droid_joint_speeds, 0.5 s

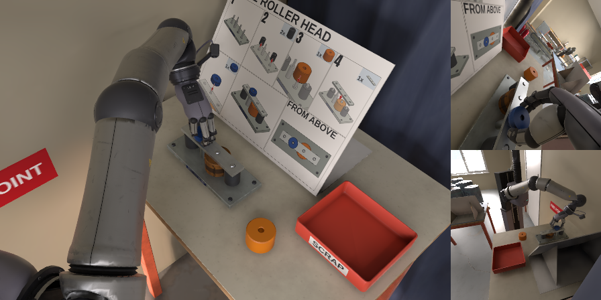R joints 120 -11 2 48 -15 -103 150, 539 -129 86, 0 0 -100, -76 -65 0, 36, tips 13 15 104, 20 64 105, 5 63 105, -8 34 55. Torso joints 665. Base. Camera -60 -356 747, 64 19 -75, 28 -96 0

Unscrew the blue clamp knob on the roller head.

[0.55, 0.02, 0.31, 0.99, -0.74, 0.98, -0.84, 0.79, 0.003, 0.032, -0.008, -0.001, -0.015, -0.004, 0.000, -0.016, -0.006, 0.000, 0.000, -0.003, -0.001, 0.000, 0.000, 0.000]
